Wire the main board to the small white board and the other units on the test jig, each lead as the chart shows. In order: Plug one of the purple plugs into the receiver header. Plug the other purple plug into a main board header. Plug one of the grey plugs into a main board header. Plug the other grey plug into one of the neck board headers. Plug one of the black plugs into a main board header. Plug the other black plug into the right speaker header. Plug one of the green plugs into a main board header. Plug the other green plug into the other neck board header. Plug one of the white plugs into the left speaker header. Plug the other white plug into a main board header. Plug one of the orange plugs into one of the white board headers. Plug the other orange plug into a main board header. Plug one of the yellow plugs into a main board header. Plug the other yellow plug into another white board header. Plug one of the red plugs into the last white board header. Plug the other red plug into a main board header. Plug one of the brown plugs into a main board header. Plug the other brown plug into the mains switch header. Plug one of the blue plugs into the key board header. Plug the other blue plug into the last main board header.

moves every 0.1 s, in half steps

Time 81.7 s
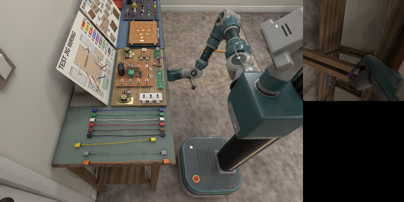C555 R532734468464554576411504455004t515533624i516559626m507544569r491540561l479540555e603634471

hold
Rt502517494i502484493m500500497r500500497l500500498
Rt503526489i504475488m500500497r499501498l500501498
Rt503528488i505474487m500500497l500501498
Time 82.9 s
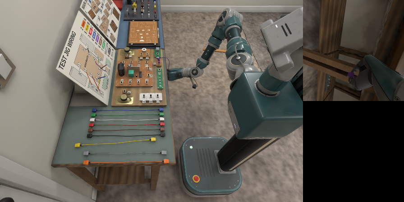C555 R533732468461554575412504452003t515534624i516559625m507545563r490542556l478542551e605633471

R509474499498486501500e531472494
R512466500498482501500
R512460500498476501500
R513450502498472501500
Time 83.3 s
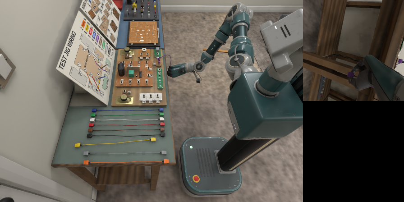C555 R535724468450555567421503439003t515534624i516559625m507545563r490542556l478542551e614626469

R515448503497470499500
R516446504497470499500
R515446505497470499500
R515446505497470499500
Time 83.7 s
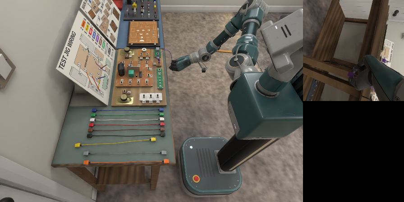C555 R538712469437556553437502423003t515534624i516559625m507545563r490542556l478542551e626615463

R511446503497470499500
R509446499498470501500e480442486
R509446499497470502500
R506446499498472501500
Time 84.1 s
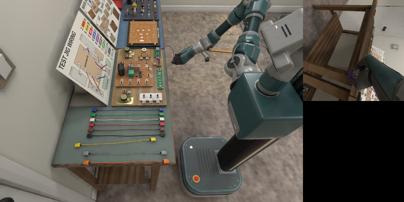C555 R540701469426556537455500411003t515534624i516559625m507545563r490542556l478542551e623601459

R502446499498474501500e478458485
R497444499498474501500
R498442501500474500500
R497442499500476500500e461460485
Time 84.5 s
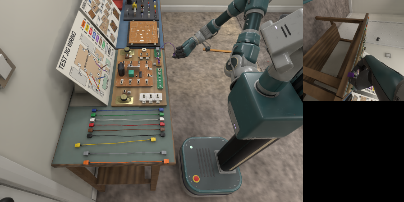C555 R539688469421557522474500404003t515534624i516559625m507545563r490542556l478542551e618591455

R497444499499476503500e455462487
R496448500499476503500e454468488
R493448500499478503500e455472487
R487450498501480502500e456476488
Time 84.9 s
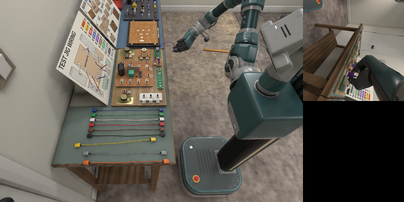C555 R538677468417556507491499400003t515534624i516559625m507545563r490542556l478542551e608583451

R480454498501482502500e455480489
R475462496498486501500e457486493
R469470495498490501500
R464474493501492502500
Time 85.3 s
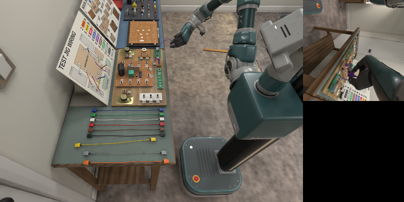C555 R532669467417555499501499400003t515534624i516559625m507545563r490542556l478542551e600579449

R458478492501494502500
R452482489
R446488487
R446492487
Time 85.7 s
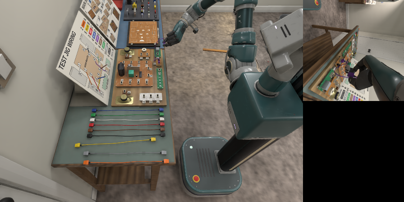C555 R521666465417555497503499400003t515534624i516559625m507545563r490542556l478542551e596578448

R448496486
R449496483
R450498481
R451502480
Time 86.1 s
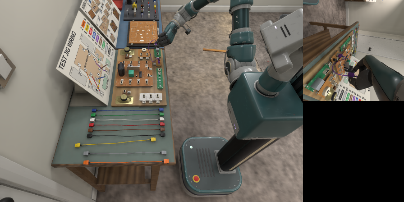C555 R509665462417555497503499400003t515534624i516559625m507545563r490542556l478542551e591579449

R453506479
R454510476
R454512473e480520514
R456512472
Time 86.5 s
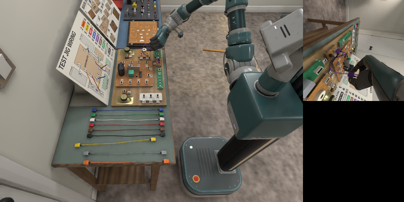C555 R498668457417555497503499400003t515534624i516559625m507545563r490542556l478542551e586582451

R461516472
R464520474
R468524477e468520509
R473524481e460514502
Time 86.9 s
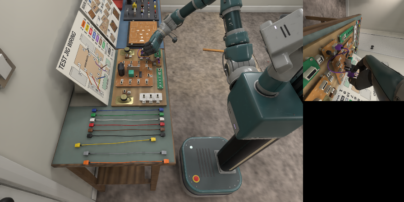C555 R490673452417555497502499400003t515534624i516559625m507545563r490542556l478542551e580586453

R478524482
R486522483
R492520486
R495516491
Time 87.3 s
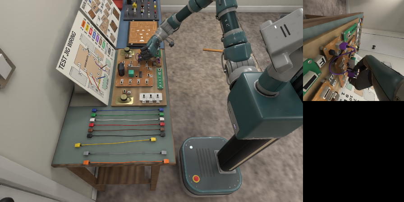C555 R487678449417555497502499400003t515534624i516559625m507545563r490542556l478542551e575589454

R497512495
R501506497
R502502499
hold
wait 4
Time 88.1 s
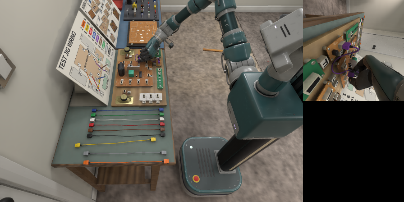C555 R486680449417555497502499400003t515534624i516559625m507545563r490542556l478542551e574590455

R505496497
hold
hold
hold
R501502497
